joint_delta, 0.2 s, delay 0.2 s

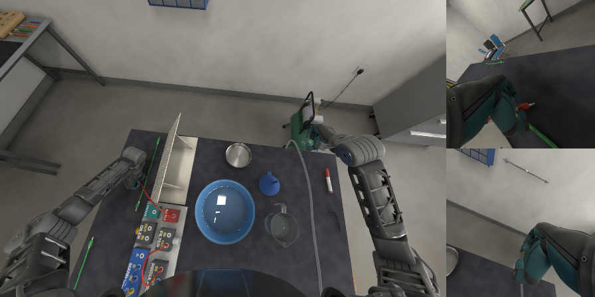R joints -7 45 6 127 34 -78 39, 469 -348 290, 4 16 -99, 97 -24 0, 12, tips 17 28 107, 17 66 107, 7 44 74, -10 41 66. L joints 20 51 -50 78 -130 101 -22, 337 457 18, -11 -12 -99, 77 -64 0, 11, tips 17 -28 107, 17 -66 108, 7 -44 74, -10 -40 66. Torso joints 468. Base. Head 0 69. Camera 216 0 856, 36 0 -93, 0 -100 0

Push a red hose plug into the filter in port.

R500500500500500500500499t500500500i500500500m500500500r500500499 L504489495476493488492501t500500500i500500500m500500500r500500501 B500500500
